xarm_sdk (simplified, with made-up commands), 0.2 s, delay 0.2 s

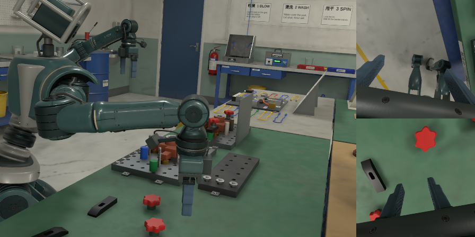R 165 -707 102, 0 0 -100, 53 85 0, 44. L 425 225 264, 0 0 -100, 0 -100 0, 110. Base. Camera -242 -1299 467, 52 82 -24, 85 -52 7
right.set_servo_cartesian([165.3, -707.2, 102.2, 180.0, -0.1, 147.7])
right.set_gripper_position(339)
left.set_servo_cartesian([424.5, 225.4, 263.5, 179.9, 0.0, 0.0])
left.set_gripper_position(850)
base.move(0.0, 0.0, 0.0)

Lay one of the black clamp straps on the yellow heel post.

right.set_servo_cartesian([114.4, -777.6, 85.5, 180.1, 0.0, 151.4])
left.set_servo_cartesian([424.6, 225.3, 263.4, 180.0, 0.0, 0.0])
